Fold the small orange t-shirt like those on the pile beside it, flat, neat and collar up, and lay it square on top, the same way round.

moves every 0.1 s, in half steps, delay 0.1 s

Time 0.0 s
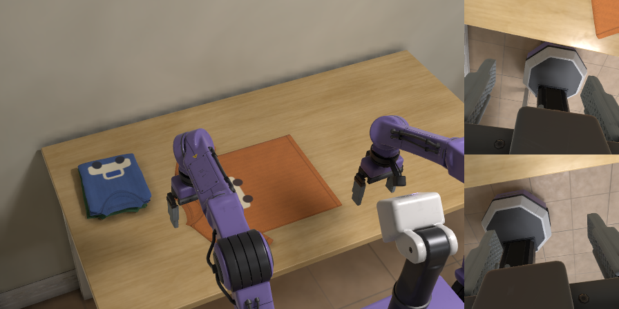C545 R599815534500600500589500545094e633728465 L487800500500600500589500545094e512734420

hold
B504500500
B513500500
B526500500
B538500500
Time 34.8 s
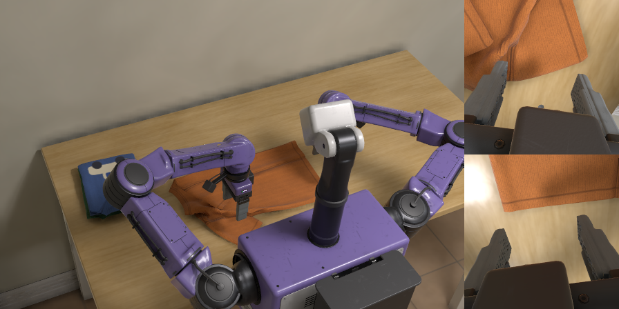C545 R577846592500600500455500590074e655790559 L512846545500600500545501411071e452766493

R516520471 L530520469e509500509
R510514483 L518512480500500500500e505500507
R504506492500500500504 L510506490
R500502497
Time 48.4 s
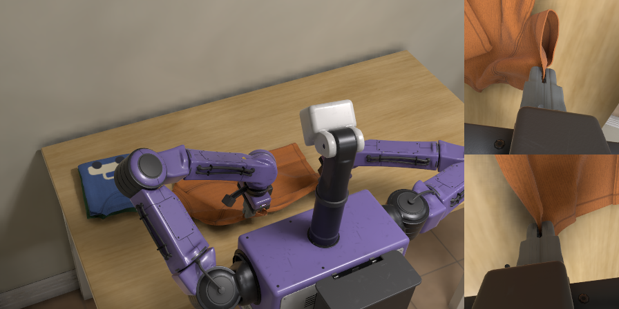C545 R577859586482592536459460582003e667798547 L521845540491598517544519412003e459758493

R502502499504500502500
R500500500
hold
hold
hold
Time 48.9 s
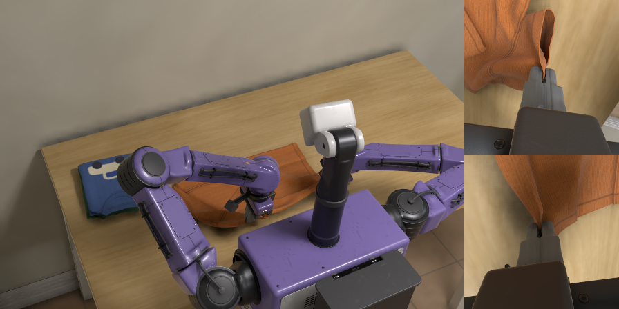C545 R577860586481591538459458581003e669798545 L522847539490598518544520413003e460757493

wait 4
L499500498
R502500496 L499502496503500500500
R503500493503500500500 L497504492
R505502489 L495504489
R505502489504500502500 L492504486503500500500
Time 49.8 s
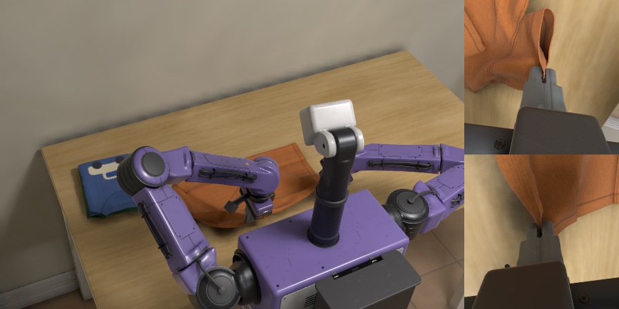C545 R578860585481591538459458581003e669799545 L522847538490598519544521413003e460757493

R506502491 L491506484e490502493
R504502492 L492506481e491502494
R504502495 L495504486501500502500e493502497
L497502492
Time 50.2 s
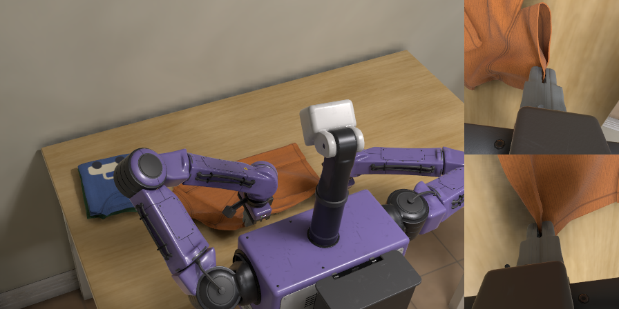C545 R579861584480590540460456580003e670799543 L521848536490598520544522413003e458757492

hold
hold
hold
hold
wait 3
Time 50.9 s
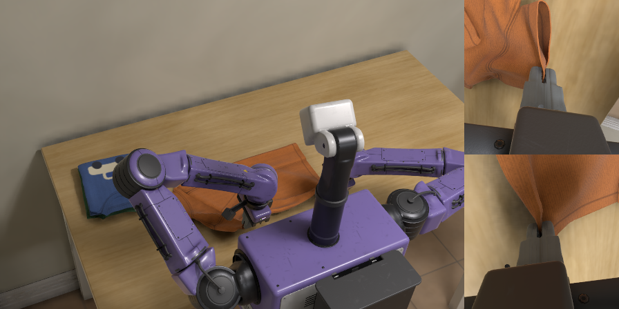C545 R579861583480590540460456580003e670799543 L520849535490597520544523413003e458757492

hold
R500496503496500498500 L496494505499500498500
R498492504489500495500 L494486509496502498500
R496490508484500492500 L490480514
R494488509480500489500 L489478515496500498500
R494488512479500488500 L488478518493500497500
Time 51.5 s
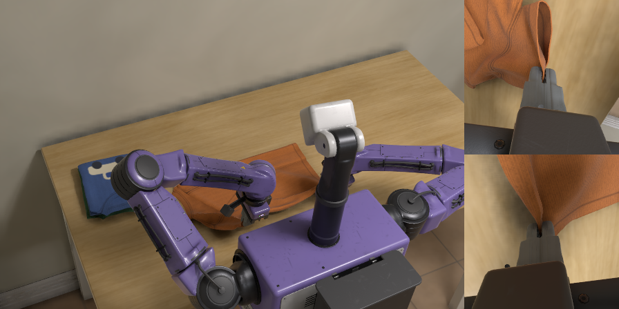C545 R579860584483592535459461582003e669798545 L519847536491598519543521412003e457757491

R494486512477500489500 L488476521493500497500
R494486512475500489500 L485476523492500496500
R494488512474500487500 L483476524492500496500
R492488513472500485500 L482476527492500496500
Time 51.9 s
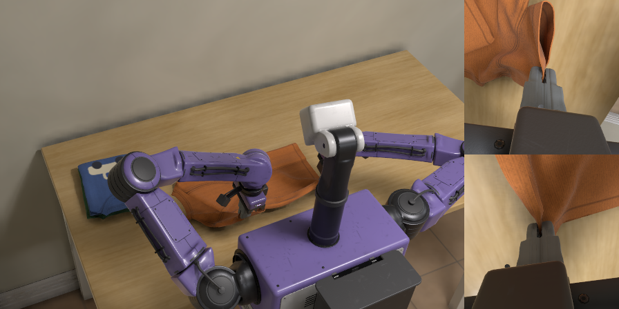C545 R578858586489597522457475587003e664796551 L517843539492599515544517412003e455758490

R492490513470500485500 L482478530492500496500
R492490516468500483500 L480480534492500496500e493514505
R492490516466500483500 L479482537489500495500e494518509
R490492517464500481500e442490543 L477482541489500495500
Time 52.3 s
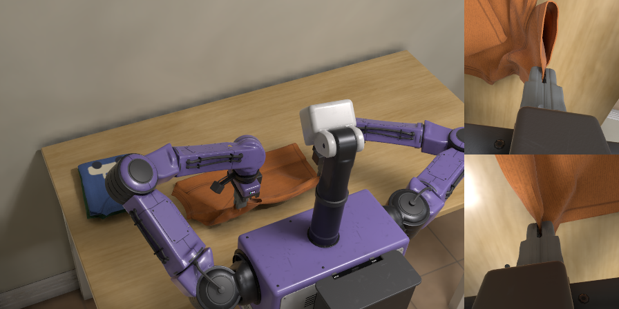C545 R576856588498600505455495589003e657793558 L514839544495599510544511411003e454759489

R490492517463500482500 L475482545488500494500
R491494519462500481500 L474484546488500494500
R491494519462500481500 L473486549488500494500
R491496519464500481500 L473490549489500495500e508524521
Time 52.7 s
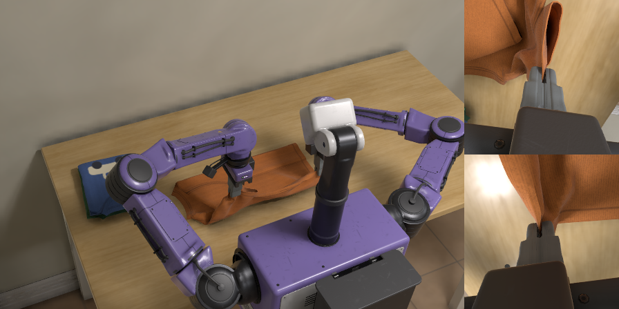C545 R575855591509598483456520588003e646791566 L510836552499600503544503410003e454761492

R489498520467500482500 L474496550489500495500e510526525
R491500519470500485500 L476502549489500495500
R491500519471500486500 L476508549491500494500
R490502517472500485500 L475516547491500494500
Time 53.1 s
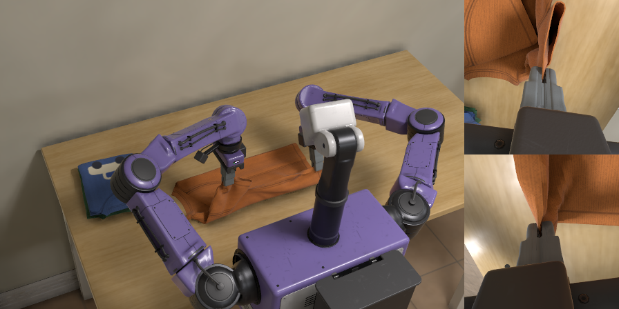C545 R573854595519591463459542581003e633790571 L505834561502600496544495410003e456765496

R492504516475500486500 L475522547492500496500
R492506516476500487500 L476526546492500496500
R492506516480500489500 L478526545492500496500
R493508515484500492500 L480528541492500496500
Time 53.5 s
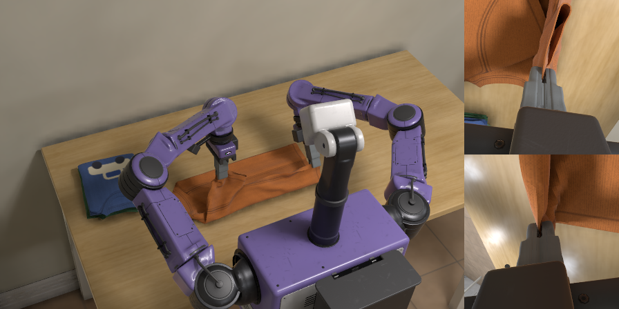C545 R572855598526582449464558573003e621790574 L501838569505599490544489411003e459770502

R493508515488500494500 L481530538493500497500
R494510512489500495500 L483534534493500497500
R494510512489500495500 L483536534495500496500e522542528
R494512512492500496500 L485540530495500496500e521546527
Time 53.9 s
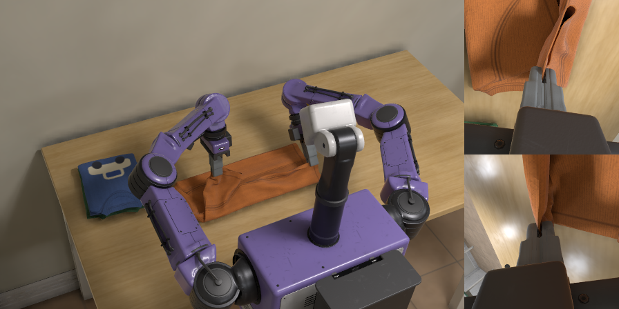C545 R570856600529576442466565568003e611791575 L498843576507599485544484412003e463776507

R494512509495500496500 L487540526495500496500
R496512508496500498500 L488540521496500498500
R496512505496500498500 L492538516494500499500
R497510507 L493538515496500498500
